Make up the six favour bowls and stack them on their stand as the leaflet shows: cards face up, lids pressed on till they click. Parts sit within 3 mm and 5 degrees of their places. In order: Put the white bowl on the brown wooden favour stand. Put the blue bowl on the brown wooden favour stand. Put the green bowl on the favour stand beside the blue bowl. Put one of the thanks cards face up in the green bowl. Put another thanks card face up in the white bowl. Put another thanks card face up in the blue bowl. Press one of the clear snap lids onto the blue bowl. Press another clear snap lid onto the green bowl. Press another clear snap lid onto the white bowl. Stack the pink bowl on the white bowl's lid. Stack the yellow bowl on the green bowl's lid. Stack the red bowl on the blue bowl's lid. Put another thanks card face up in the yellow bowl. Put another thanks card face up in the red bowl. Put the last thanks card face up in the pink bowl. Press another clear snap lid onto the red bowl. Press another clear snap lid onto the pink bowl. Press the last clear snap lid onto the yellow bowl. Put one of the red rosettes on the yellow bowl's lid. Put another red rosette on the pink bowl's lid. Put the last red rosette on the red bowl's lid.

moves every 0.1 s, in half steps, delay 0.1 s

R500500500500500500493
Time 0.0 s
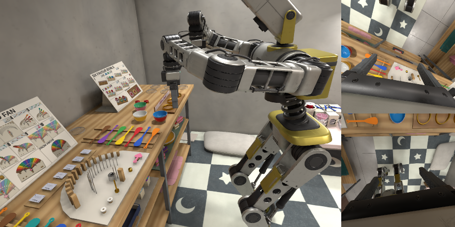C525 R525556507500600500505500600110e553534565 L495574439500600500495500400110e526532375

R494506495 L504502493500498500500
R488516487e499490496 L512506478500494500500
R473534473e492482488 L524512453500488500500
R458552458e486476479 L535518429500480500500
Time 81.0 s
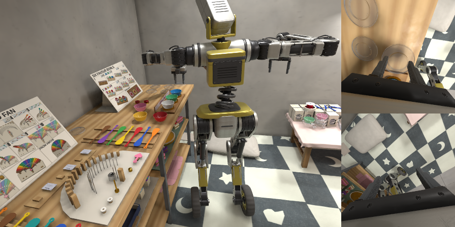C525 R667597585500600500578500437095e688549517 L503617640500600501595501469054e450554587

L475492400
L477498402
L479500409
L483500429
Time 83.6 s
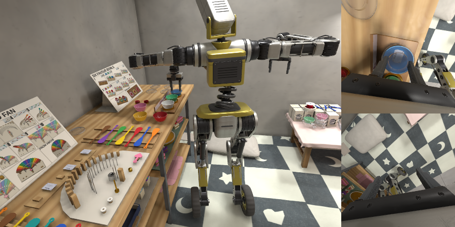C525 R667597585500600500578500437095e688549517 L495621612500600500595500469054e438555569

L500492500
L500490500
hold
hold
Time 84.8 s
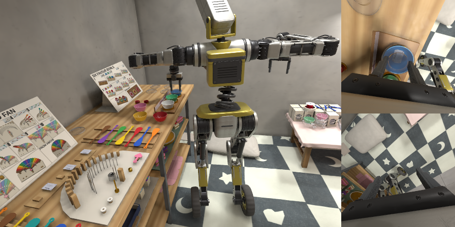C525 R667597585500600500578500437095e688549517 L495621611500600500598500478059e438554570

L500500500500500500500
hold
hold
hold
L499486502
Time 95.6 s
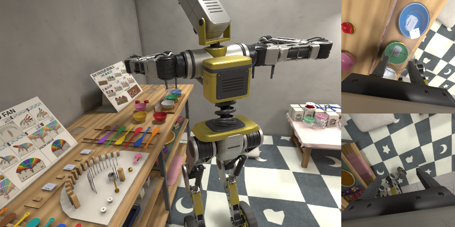C525 R632597564500600500592500461095e671548503 L488610585500600500600500495053e440553531

L498534499
L500520500
hold
L500500500
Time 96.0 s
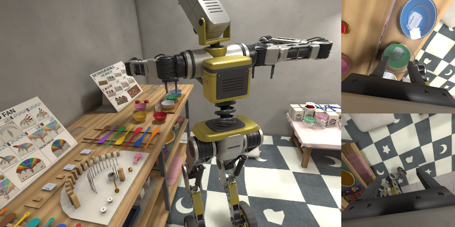C525 R632597564500600500592500461095e671548503 L488615585500600500600500495053e440555531

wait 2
L498512499
L496522499
L496528499
L498526499
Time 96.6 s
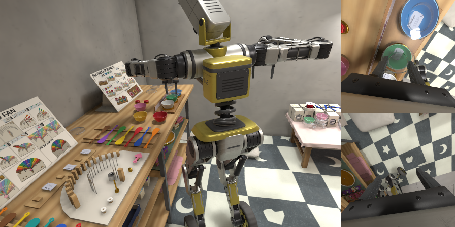C525 R632597564500600500592500461095e671548503 L487618585500600500600500495053e440557530

L500522500
L500514500
L500518500
L500522500
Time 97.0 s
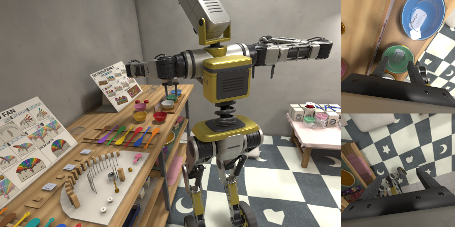C525 R632597564500600500592500461095e671548503 L487621584500600500600500495053e441558530

L500522500
L500520500
L500512500
L500504500498500499500
L500498500
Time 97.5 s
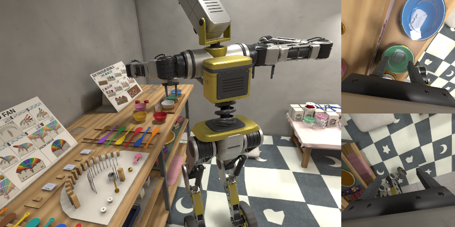C525 R632597564500600500592500461095e671548503 L487621585500600500600500495053e441558530

L500492500
L501490498
hold
hold
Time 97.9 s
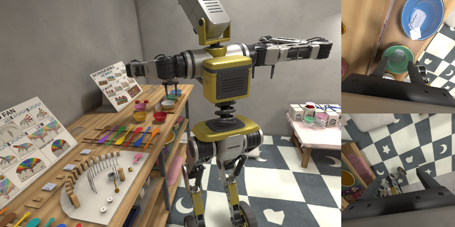C525 R632597564500600500592500461095e671548503 L488620584500600500600500495053e440558530

hold
L500506500500496500500
L502510501500492500500
hold
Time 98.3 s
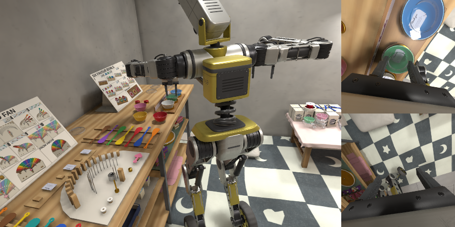C525 R632597564500600500592500461095e671548503 L488621584500600500600500498053e441558530

L502502501500498500515
L500500500500498500509
hold
hold
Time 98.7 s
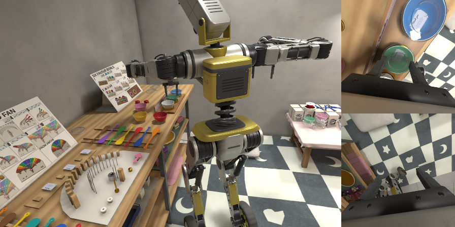C525 R632597564500600500592500461095e671548503 L488621585500600500600500499062e441558530

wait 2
L498484499
L492468495500498500500
L468464484503492499500
L442472469504486501506
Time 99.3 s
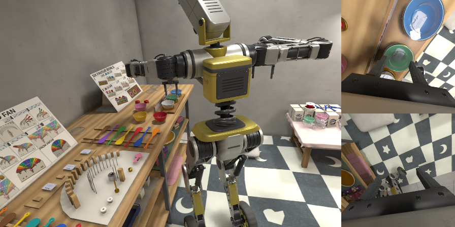C525 R632597564500600500592500461095e671548503 L486617584500600500600500501062e438556528

L417486455504480501500
L404498449504476501500
L399506446504474501500
L399508446506474502500
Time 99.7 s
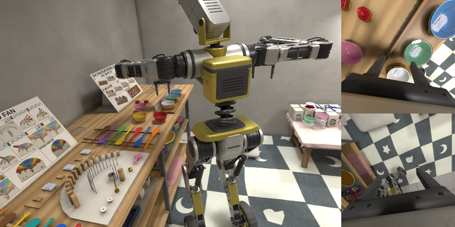C525 R632597564500600500592500461095e671548503 L468614575499600504599500516068e424555512

L399508446506474502500
L399506446506474502500
L399506446505474503500
L399506446505474503500
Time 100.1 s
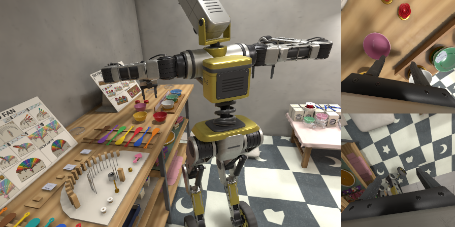C525 R632597564500600500592500461095e671548503 L447616563497600509594500535068e416554492

L398506448505474503500
L398506448505474503500
L397506445505474503500
L397506445505474503500
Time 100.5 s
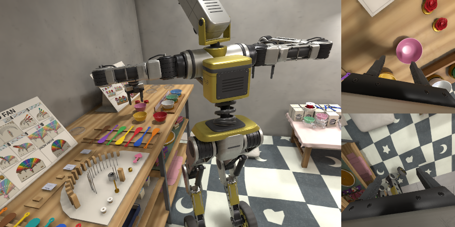C525 R632597564500600500592500461095e671548503 L425617552493599512585500552068e414551474

L397506445504472505500
L398506448504474505500
L399506446504474505500
L397506445504474505500
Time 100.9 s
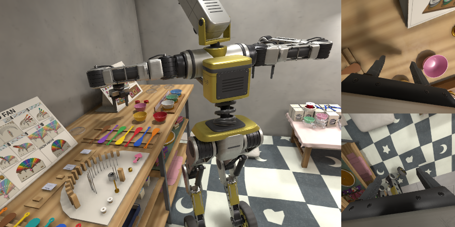C525 R632597564500600500592500461095e671548503 L403619541488598513574500568068e415548462

L397506445504474505500
L397506445504474505500
L397506445504474505500
L397506445504474505500
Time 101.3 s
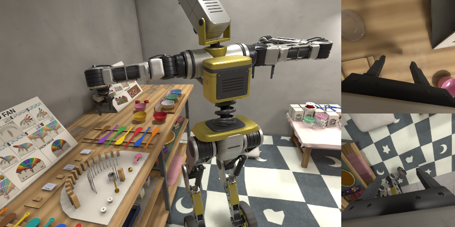C525 R632597564500600500592500461095e671548503 L381620529482598513559500581068e416547457

L397506445503474507500
L399506443503474507500
L399504446503474507500
L407504449501476506500
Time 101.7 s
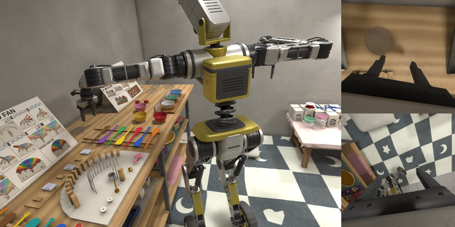C525 R632597564500600500592500461095e671548503 L359621517476596512542500591068e415547458

L428504460501482506500
L453502477501488506500
L476500489501494503500
hold
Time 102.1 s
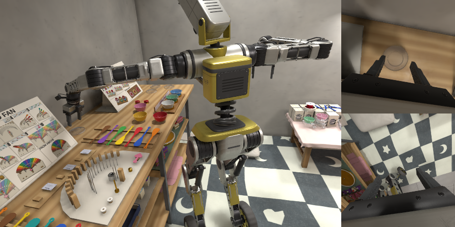C525 R632597564500600500592500461095e671548503 L345622510472595509531500595068e415549462

hold
hold
hold
L504510498
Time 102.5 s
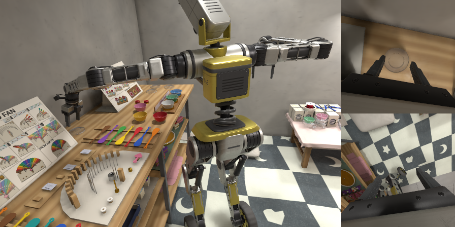C525 R632597564500600500592500461095e671548503 L345622510472595509531500595068e415549462

L505524496
L504540498
L500548500
L500542500
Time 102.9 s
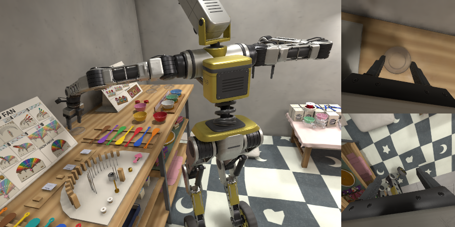C525 R632597564500600500592500461095e671548503 L345629510472596509531500595068e414551464

L500526500
L500512500
hold
hold
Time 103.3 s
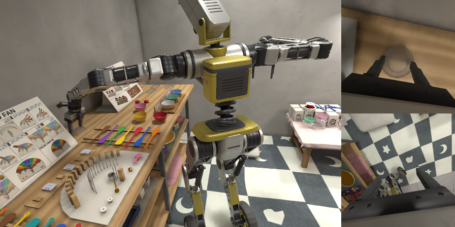C525 R632597564500600500592500461095e671548503 L345633510472595509531500595068e414552465

L500500500500500500493
hold
L500500500500500500485
hold
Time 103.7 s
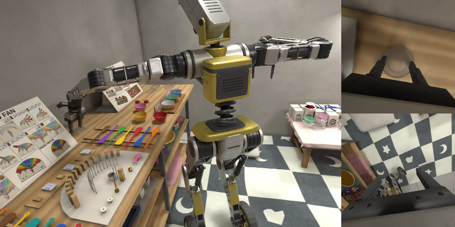C525 R632597564500600500592500461095e671548503 L345633510472595509531500595054e414552465

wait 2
L500498500
L500486500500500500490
L500472500
L500464500
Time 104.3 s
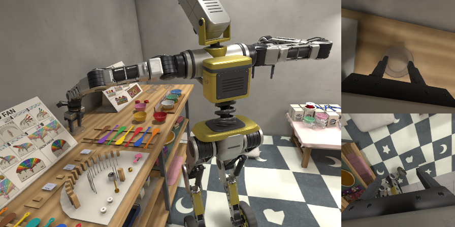C525 R632597564500600500592500461095e671548503 L345630510472595509531500595054e414551464

L500466500
L500478500
hold
hold
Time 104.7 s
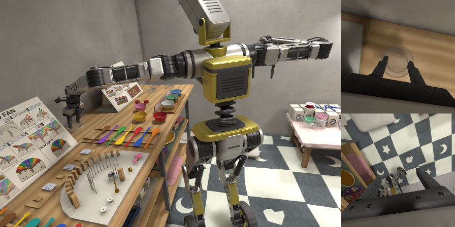C525 R632597564500600500592500461095e671548503 L345625510472595509531500595054e415550462

hold
L517496507
L536490514
L565484526
L588482534498500499500
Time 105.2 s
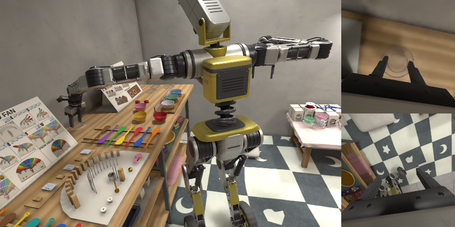C525 R632597564500600500592500461095e671548503 L350624512471595509531500595054e415547458

L605486537
L608490540
L610494541
L610494541
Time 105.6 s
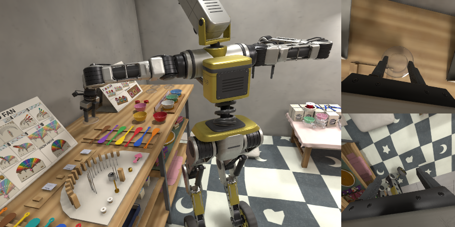C525 R632597564500600500592500461095e671548503 L372621519471595509531500595054e417544453

L610494541
L609492542
L609494542
L607494541
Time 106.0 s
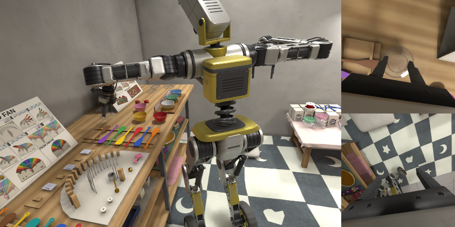C525 R632597564500600500592500461095e671548503 L396619528472595509531500595054e416545455

L608494540
L608492540
L607494541
L609494542e493530577
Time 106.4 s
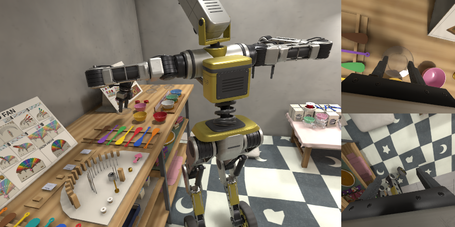C525 R632597564500600500592500461095e671548503 L419618536472596509531500595054e414551466

L609492542e497528584
L607490541e504526593
L608494540e512530601
L608494540
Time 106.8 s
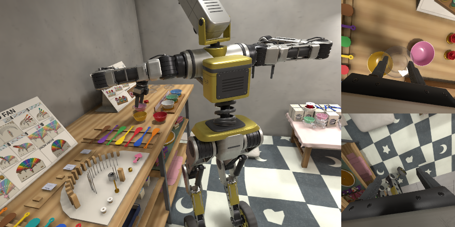C525 R632597564500600500592500461095e671548503 L442616545472596509531500595054e415557485

L610496541
L609498542
L607498541
L600500537e555512598
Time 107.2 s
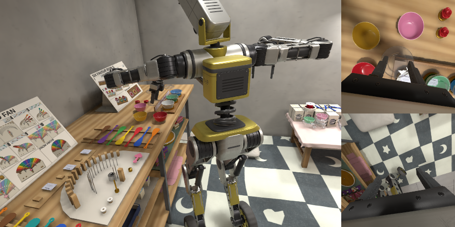C525 R632597564500600500592500461095e671548503 L465615553472596509531501595054e424564508

L577500529e546494576
L550500518e530484549
L525500509e515486524
hold
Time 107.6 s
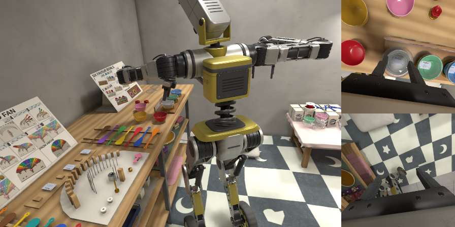C525 R632597564500600500592500461095e671548503 L480615558472596509531501595054e432562520

hold
hold
hold
L498512499
L498524499
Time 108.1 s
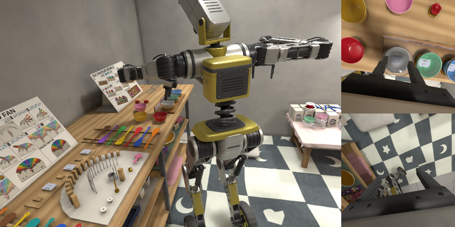C525 R632597564500600500592500461095e671548503 L480615559472596509531500595054e432562520

L498528499
L500524500
L500518500
L499514502
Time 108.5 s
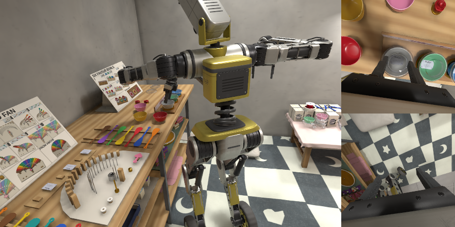C525 R632597564500600500592500461095e671548503 L480620558472596509531500595054e432564519

L497516501
L497520501
L497520501501500498500
hold
